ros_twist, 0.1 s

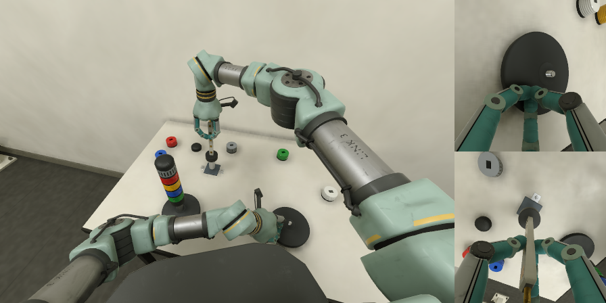R 640 -45 938, 0 0 -100, -91 42 0, 4, tips 0 -13 146, 4 6 144, -8 7 145. L 335 -218 774, 13 -64 -76, 15 -74 65, 0, tips 0 6 146, 4 -2 146, -5 -2 146. Base. Head -10 45. Camera 106 -14 1390, 69 -12 -71, -18 -98 0

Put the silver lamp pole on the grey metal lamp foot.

right_twist: {linear: {x: 0.000, y: 0.000, z: 0.049}, angular: {x: 0.00, y: 0.00, z: 0.00}}
right_gripper: {position: 0.023}
right_thumb: {thumb_x: 0.000, thumb_y: 0.030, thumb_z: -0.029}
right_index: {index_x: -0.035, index_y: -0.016, index_z: -0.035}
right_middle: {middle_x: 0.030, middle_y: -0.021, middle_z: -0.040}
left_twist: {linear: {x: 0.000, y: 0.000, z: 0.000}, angular: {x: 0.00, y: 0.00, z: 0.00}}
left_gripper: {position: 0.050}
left_thumb: {thumb_x: 0.000, thumb_y: 0.000, thumb_z: 0.000}
left_index: {index_x: 0.000, index_y: 0.000, index_z: 0.000}
left_middle: {middle_x: 0.000, middle_y: 0.000, middle_z: 0.000}
cmd_vel: {linear: {x: 0.000, y: 0.000}, angular: {z: 0.00}}
head: {pan: 0.00, tilt: 0.00}
